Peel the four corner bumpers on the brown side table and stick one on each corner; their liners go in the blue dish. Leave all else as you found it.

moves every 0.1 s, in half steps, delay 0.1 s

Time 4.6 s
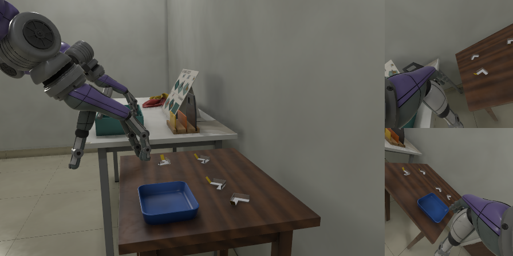C513 R459541375500600500588500547096t515488623i521606624m504606625r487607622e387454325 L434543495500600500412500453096t515512623i521394624m504394625r487393622e343500515

hold
R498508500 L498510500e497516491
R496526497500500502500e494530501 L496530497500500502500e492546478
R494546497499500504500e490558500 L493550495497500504500e491576468
R496554499e486574502 L496556497e492586466
R500558500e483580503 L500556500e492584464
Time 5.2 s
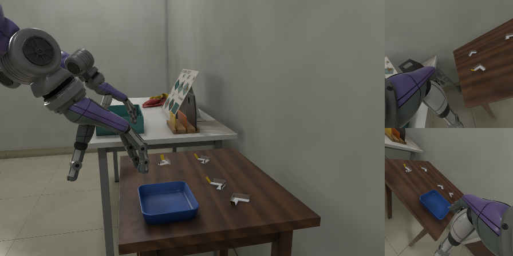C513 R457548375498600499588502547096t515488623i521606624m504606625r487607622e386460325 L433552494498600498412497453096t515512623i521394624m504394625r487393622e342508511

R504546501e483572503 L502544500e497574471
R502540500e483568503 L502538502e498568475
R504534503e483562503 L504532503e500562478
R504534503500500498500e485562504 L502532500502500498500e500560476
R504532503e483564503 L504530501e501560472
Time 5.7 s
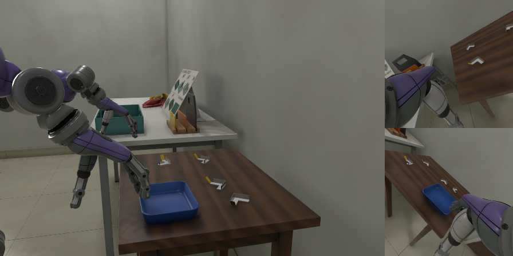C513 R458560375498600499588502547096t515488623i521606624m504606625r487607622e381479326 L433563494498600499412498453096t515512623i521394624m504394625r487393622e340528504

R502524500500500498500e479564502 L504522501e504560466
R504508501e483546503 L504506503502500498500e502538466
R502500502500500498500 Le500514478
L502496500500500498500
hold
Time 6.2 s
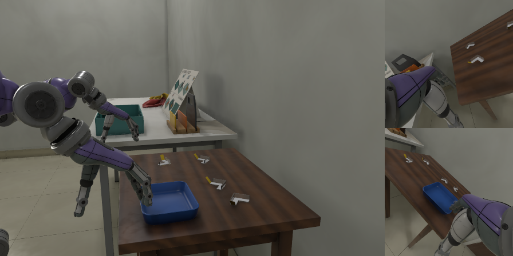C513 R459563375500600500588500547096t515488623i521606624m504606625r487607622e377492326 L434566495500600500412500453096t515512623i521394624m504394625r487393622e341539496

hold
R493494519 L496494499
R487484542 L492484501e499498516
R479474563 L487474502e501494531
R475470577 L486468502e503490539
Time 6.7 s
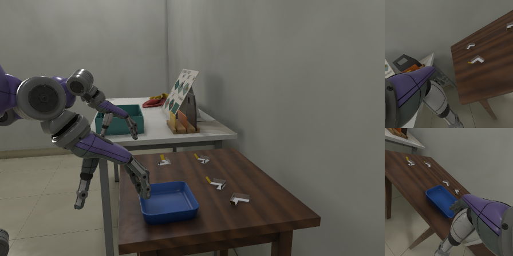C513 R457561381500600500588500547096t515488623i521606624m504606625r487607622e377493327 L433564495500600500412500453096t515512623i521394624m504394625r487393622e340539497

R473466585 L484464499e505488539
R472464589 L482460499e507486540
R470462592 L482456501e509484540
R470464590 L481456503e511482541
R471466584 L484462501e510482536
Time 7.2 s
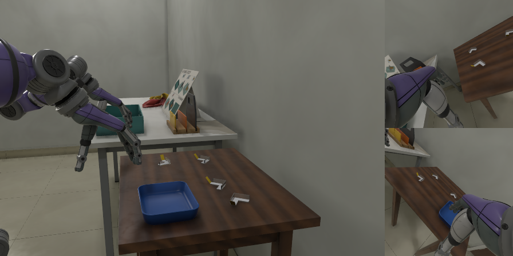C513 R449552404500600499588500547096t515488623i521606624m504606625r487607622e384497330 L428553495500600500412501453096t515512623i521394624m504394625r487393622e342536508

R474468581 L486466500e510486524
R478472569 L488472500
R483478554 L490480500
R491488529 L496488501
hold
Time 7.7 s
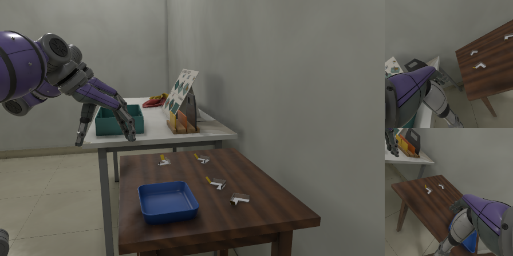C513 R443544422500600500588500547096t515488623i521606624m504606625r487607622e395505340 L425545495500600500412500453096t515512623i521394624m504394625r487393622e343533513

L500498500
hold
hold
hold
R500502500
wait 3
B502499499
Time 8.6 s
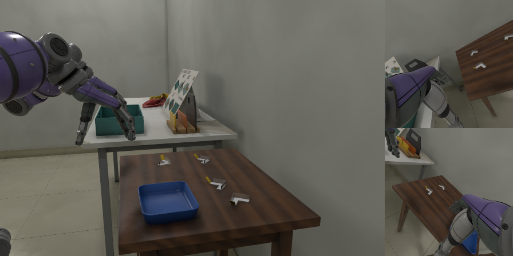C513 R443544423500600500588500547096t515488623i521606624m504606625r487607622e395506341 L425545495500600500412500453096t515512623i521394624m504394625r487393622e344533513

B506495496
B513489491
B521483486
B527477482
B532472478
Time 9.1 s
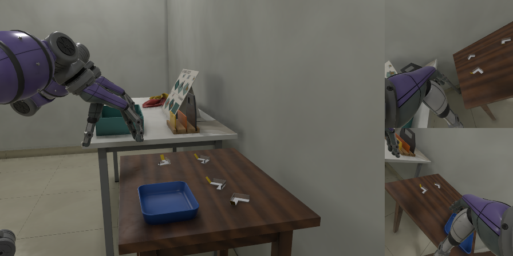C513 R451544417500600500590500544096t515488623i521606624m504606625r487607622e399506338 L435545490500600500410500456096t515512623i521394624m504394625r487393622e352533512

B537469475
R500502498 B540466473
L502502500 B542464471
B544462470
B544463470
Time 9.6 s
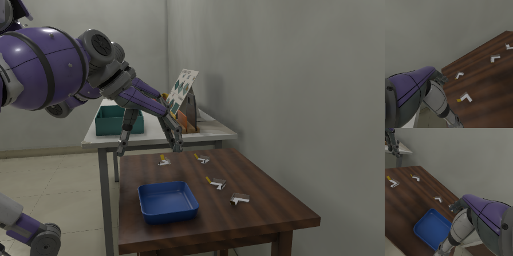C513 R475544398500600500594500535096t515488623i521606624m504606625r487607622e415506325 L466545472500600500406500465096t515512623i521394624m504394625r487393622e385533502

B543464471
B540466472
B536469475
B532472477
B527476481
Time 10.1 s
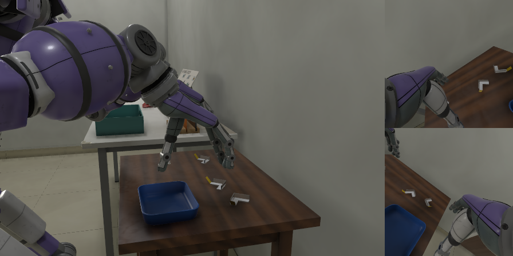C513 R498544376500600500597500525096t515488623i521606624m504606625r487607622e432506309 L497545451500600500403500475096t515512623i521394624m504394625r487393622e420533489

B522482485
B515488490
B507494495
hold
hold
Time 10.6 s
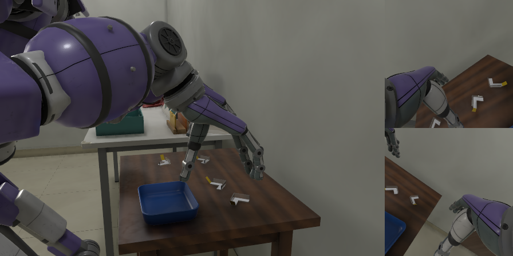C513 R507545366500600500598500521096t515488623i521606624m504606625r487607622e438506300 L509545441500600500402500479096t515512623i521394624m504394625r487393622e435533481

hold
hold
hold
hold
hold
Lm500502500
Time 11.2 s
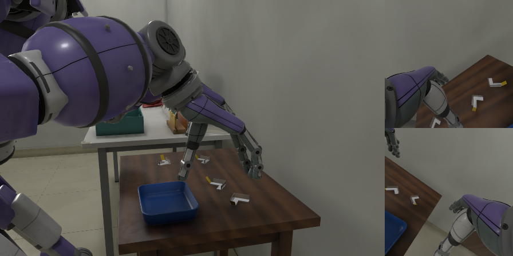C513 R506544367500600500598500521096t515488623i521606624m504606625r487607622e438506301 L508545441500600500402500479096t515512623i521394624m504394625r487393622e435533481

Li498500500m500519499r500511501
Li496500500m500544485r500542494
Li495500500m502555462r502563467
Lm502541456r503551448
Li498500500m502518469r503523456
hold
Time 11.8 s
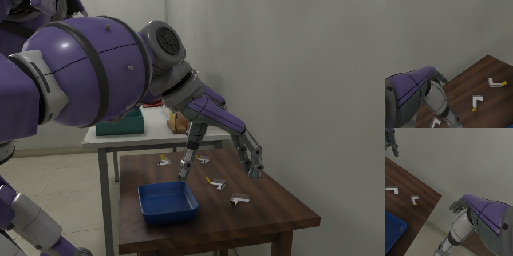C513 R507544367500600500598500521096t515488623i521606624m504606625r487607622e438506301 L508545441500600500402500479074t515512623i516395624m505452591r489457591e435533481

Lm500501494r500500492
Lm500500495r500500496
hold
Ri501500500r500489501
Ri502500500m501500500r500458494
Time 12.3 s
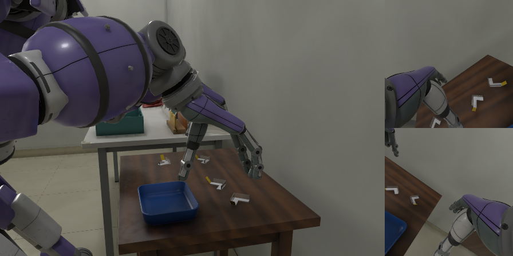C513 R507544367500600500598500521096t515488623i521606624m504606625r487607622e438506301 L508545441500600500402500479072t515512623i515394624m506457574r490460567e435533481

Ri502500500m502500500r502437467
Rr503449448
Rr502478457
Rr501496479
Rr500499493
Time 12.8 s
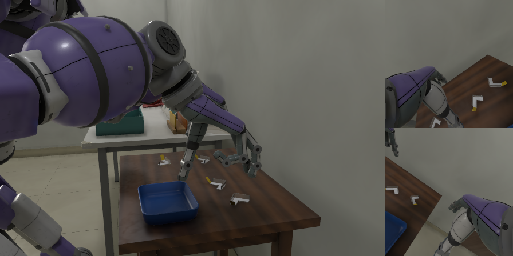C513 R507544367500600500598500521096t515488623i523606624m506606625r490540575e438506301 L508545441500600500402500479072t515512623i515394624m506457574r490460567e435533481

Ri501498501r500500495
R499504508502496498500t500506501i501491501m500494500 L498502500500502498500t500494501i500505501
R497512520507490493500t500511501i500486501m500488500 L498502498503504496500t500489501i500511501
R492520533512484490500t500511501i500488500m500488500 L497504495503508496500t500488501i500512501
R491526543515478486500t500512500i500490500m500488500 L495506493503510494500t500487500i500513500
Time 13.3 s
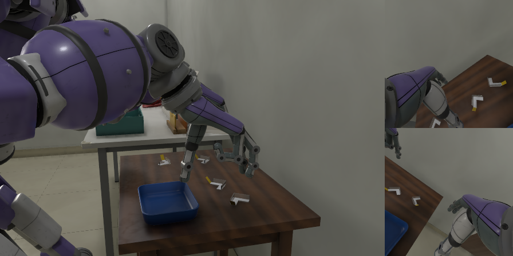C513 R506546369502600502597497525089t515494624i524596626m506600625r490540566e437507301 L508545441501600501402501480063t515506624i516401625m506457574r490460567e435533481

R491530551517476483500t500513500i500489500m500488500 L493510493503512492500t500487500i500513500
R488534555520474481500t500512500i500488500m500488500 L493510493506514491500t500487500i500513500
R490534557519472483500t500513500i500489500m500488500 L493510493506516489500t500487500i500513500
R494532558517468485500t500511500i500488500m500488500 L492512490506518489500t500488500i500512500
R500530561512466488500t500510500i500488500m500488500 L491514492506518489500t500490500i500512500
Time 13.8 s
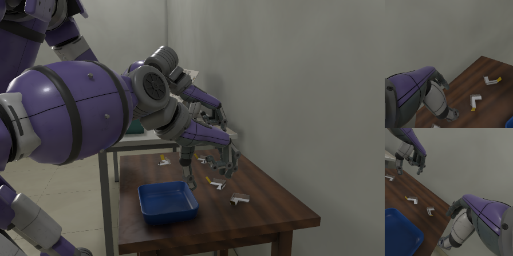C513 R504554383514597519587479544052t515512624i524578626m506581625r490540566e430512303 L507547439509599504401509492033t515487624i516421625m506457574r490460567e431534485

R505528564508464491500t500509500i500487500m500488500 L493516491506518489500t500492500i500511500
R511522565503464494500t500509500i500494500m500488500 L493518493506516491500t500491500i500511500
R515516564499464496500t500510500i500494500m500495500 L492522490506516491500t500490500i500509500
R518512562494464499500t500509500i500496500m500495500 L491526492506518489500t500490500i500505500
R520510560490462500500t500504499i499494499m500497499r500500499 L492530490506518489500t500497499i500504499r500500499
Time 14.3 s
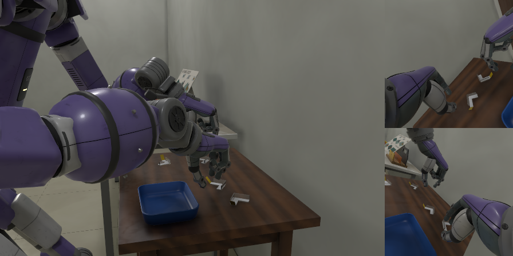C513 R506560400513595529567470568021t515527624i524564626m506563626r490540566e441515308 L505552437519598508402519509009t515472625i516438625m506457574r490460567e425534489

R522508559486464502500t501515495i498490497m500489496r500500497 L493532493504516489500t501485495i503517494m500500498r500500498
R523506557486466502500t500503499i500498499m500498499r501500500 L491534492504518489500t500499500i500501500m500500501r500499500
R523506557486466502500t501511497i500496499m500496499r500500499 L491536494506518489500t501489497i501508497m500500499r500499499
R523506557484466501500t499494502i501506501m500505502r500500502 L493536493506516491500t502480492i503516492m500500497r500500497
R523506557483466503500t499494502 L495532493504514490500t500502501i500498501m500500501r500500501
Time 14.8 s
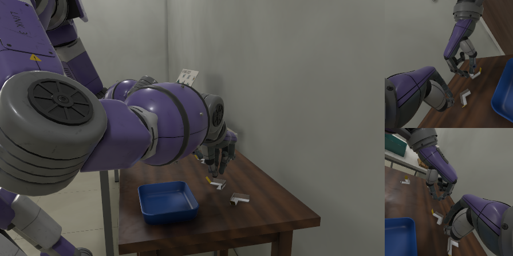C513 R511563415505598520541480589003t516539622i523556624m506557624r490540565e462516320 L503560435531595509407528526000t516462623i517447624m506457574r490459566e418534494

R521506552485468504500i501505501 L495528493503512492500t501494498i501506498m500500499r500500499e490496512
R518504546487472502500t500497501 L495522495503510492500t500506502i499493502m500500502r500500502
R514502537490476500500 L494518497503510494500i499494502m500500501
R508502524494484501500 L496512497
hold
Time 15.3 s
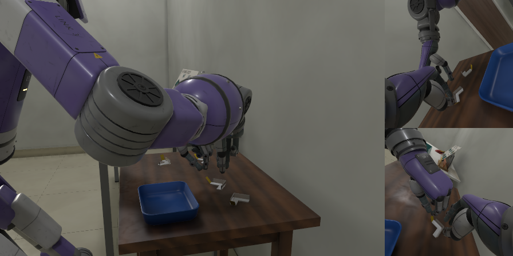C513 R516564428499600507515493599012t515533624i524561625m506561625r490540566e476515338 L502567433538592509413533537000t516463624i516444625m506457573r490460565e414534497

R500500502
R500500500 L500500500
hold
hold
hold
R502520502 L505514505
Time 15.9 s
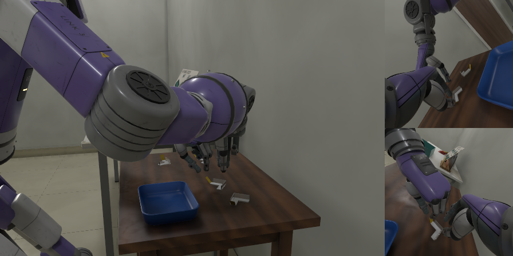C513 R516565429498600506512494599012t515533624i524561625m506561625r490540566e477515340 L502568433539592509413533538000t515465624i516442625m506457574r490460566e414534497

R501540506 L510528510
R501546506 L514534511
R501540504 L513532508
R500532502 L512524502
R500526500 L511516496
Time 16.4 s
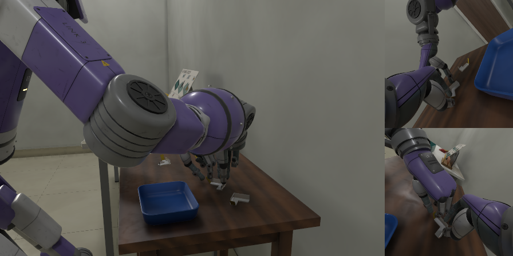C513 R517573430498600507512494599013t515533624i524561625m506561625r490540566e476517343 L505575435538592509413533538000t515465624i516442625m506457574r490460566e414534496

R498528498 L509510497
hold
Rt499500501 L504506503500500500500
R498526500500500500500
Rt498500501 Lt501502501
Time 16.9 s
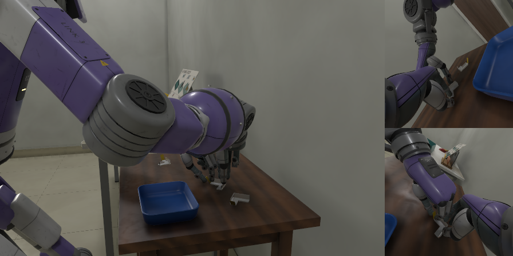C513 R517573430499600506512494599012t516533624i524561625m506561625r490540566e476518343 L506576435539592509414533538000t514464624i516442625m506457574r490460566e415534495

hold
Lt501500501i500503500
L505504505t501497500i501505500
Rt497501501 L505502507t501496500
Lt500496500i500505499
R496528497 Lt500497499i500505498
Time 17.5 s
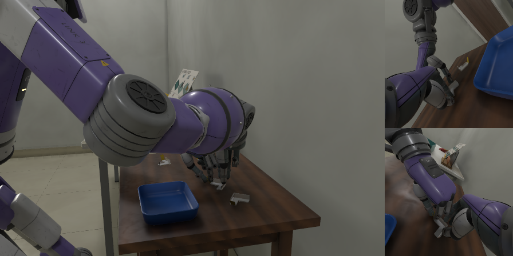C513 R517573430499600506513494599013t516533625i524561625m506561625r490540566e476518343 L506576435539592509413533538000t516461624i517446626m506457574r490460566e415534495

Lt501488495i502513494m500500497r500500498
Rt497500500 Lt502480491i504521490r500500497
Lt501482492i503518491m500500497
Rt496500499 Lt500490496i502511496m500500497r500500497
Lt500493497i501508497m500500497r500500497
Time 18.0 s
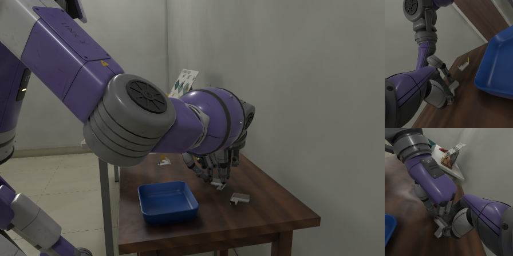C513 R517573430499600506513494599012t516533625i524561625m506561625r490540566e476517343 L507576435539592509414533538000t516459623i518448625m506457571r490460563e415534495

L502502500t500491497i500511496m500500497
Lt500493497i501509496m500500497r500500497
Lm500500497
Lt500492497m500500497r500499497
Lt500491497m500500497
Lt500492497i501508497m500499498
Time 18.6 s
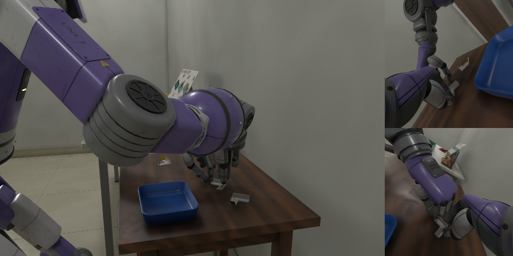C513 R517573430499600506513494599012t515533624i524561625m506561625r490540566e476518343 L507576435539592509414533538000t516460623i517448625m506456565r490459558e415534495

Rt496500501 L504496501r499499499
L508488499m500499499
Rt495500501 L511482498500500498500r500499499
L509480497499500496500
L504476501
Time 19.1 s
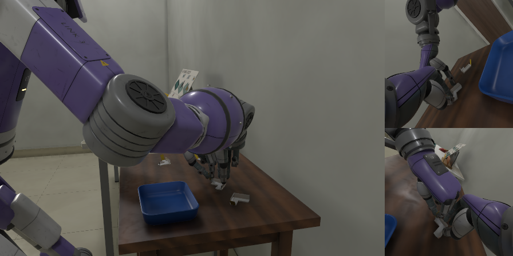C513 R517573430499600506513494599012t515533625i524561625m506561625r490540566e476518343 L508573435540591509414534538000t515459623i517448625m506455563r490458556e416534495

L499472504498500498500
L493468507497500495500e495490517
L486472508
L491482507498500498500
hold
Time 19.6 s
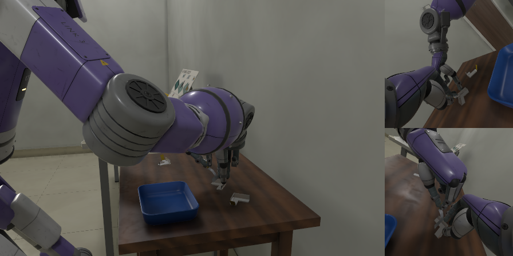C513 R517573430499600506513494599012t515533625i524561625m506561625r490540566e476517343 L505565436543590507415538537000t515459623i517448625m506455563r490458556e415532498

Rt496500499
hold
hold
hold
L504502501
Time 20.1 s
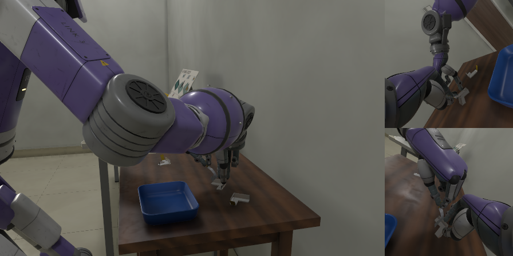C513 R517573430499600506513494599012t515533624i524561625m506561625r490540566e476517343 L505565436543590507415538537000t515459623i517448625m506455563r490458556e414532499

L506504503
hold
hold
Rt496500501
hold
Lt500495499i501507498r500499500
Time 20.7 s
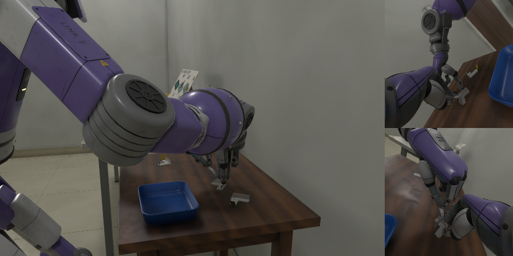C513 R517573430499600506513494599012t515533624i524561625m506561625r490540566e476517343 L506565436543590507415538537000t515459623i517448625m506455563r490457556e414532499

Lt500496499i501506498
Lt500497499i501505498
Li501504499m500500501r500500501
Li500503499r500501501
Lm500500502r500501502
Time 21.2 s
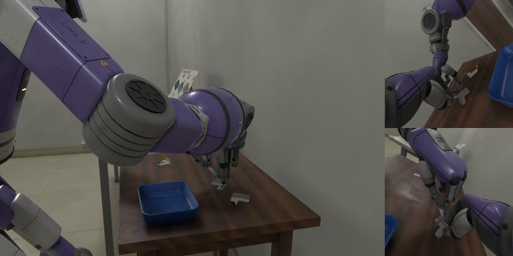C513 R517573430499600506513494599012t515534624i524561625m506561625r490540566e476517343 L506565436543590507415538537000t515460623i517448625m506455563r490457556e414532499

Rt496499500 Lt500497499
L500500498500502500500m500501502
L495496493500504500500
R498518498500498500500 L492492490500506500500r500501501
R498502498502494500500 L488490488498508502500
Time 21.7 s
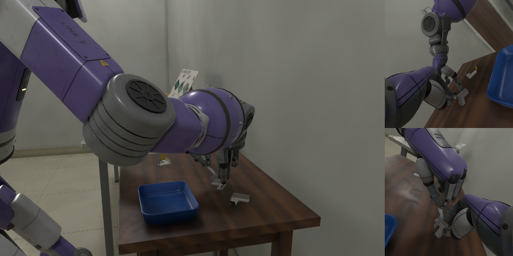C513 R517573430499600506513494599012t515533624i524561625m506561625r490540566e476517343 L505564435544590506416538539000t515460623i517448625m506456566r490458558e414532499

R501492496502488500500 L487488483498512502500
R501488496502478498500 L483486481498512500500
R499490496500470498500t502500500 L479484478498514500500
R498496498500466500500t503500500 L476484476498514502500
R500498498498464500500 L476482474498516502500
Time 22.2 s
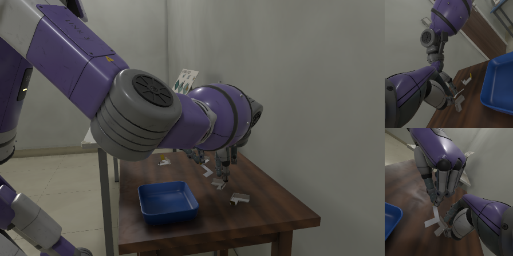C513 R516571429498600506494494600013t512533624i524561625m506561625r490540566e478516344 L500560430544590500421539547000t515460623i517448625m506456566r490459559e414530502

R500498498498464498500t502500500 L474482473498516500500m500500501
R501500496498464498500 L474484473498516500500
R499502496498464500500 L472488473498518502500
R499500496498462500500 L474490473498518502500
R500500498498464498500 L474492473498516502500
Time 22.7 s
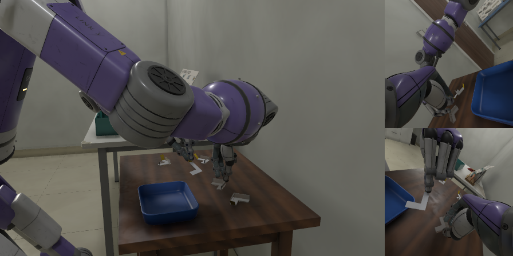C513 R516571429498600504461496592013t515533624i524561625m506561625r490540566e482513351 L493556423543590492428539558000t515460623i517448625m506456567r490459559e415529504

R500500498498464498500 L474492473498516502500
R498502498498464500500 L475494471498516500500
R499502496498466500500 L476498474498516500500
R501500496498464498500 L474500473498518502500
R498500498498464498500 L474504473498518502500e513492506
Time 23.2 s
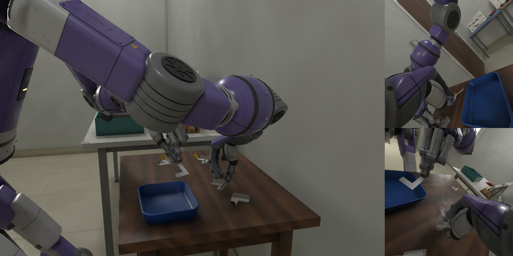C513 R516571428498600502433497574013t515533624i524561625m506561625r490540566e485510360 L486554415541590484438540567000t515460623i517448625m506456567r490459559e417528505

R498500498498464500500 L476510476498516502500e510496504
R499502496496466499500 L481518480498512502500e504500501
R500500498498466498500 L486526485498508500500
R498500498498470498500 L493530493
R500500498498476500500 L496530497500502500500
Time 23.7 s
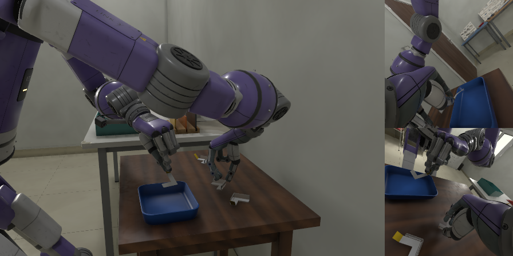C513 R516571427499600501413499549013t515533624i524561625m506561625r490540566e488507369 L481559409538590478446541573000t515460623i517448625m506456567r490459559e418527505

R500502498498484500500 L498528500
R500500500498492500500 L500524500
L500516498
hold
hold
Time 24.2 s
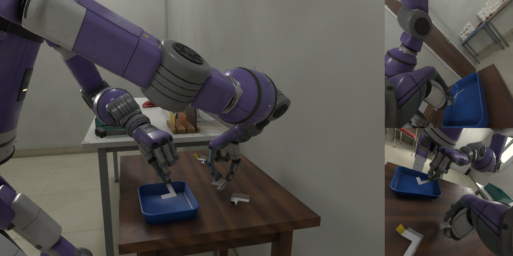C513 R516571427499600500408500540013t515533624i524561625m506561625r490540566e489505374 L481565409538590478446541574000t515460623i517448625m506456567r490459559e416529504

hold
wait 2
L498498500
R500500502
hold
hold
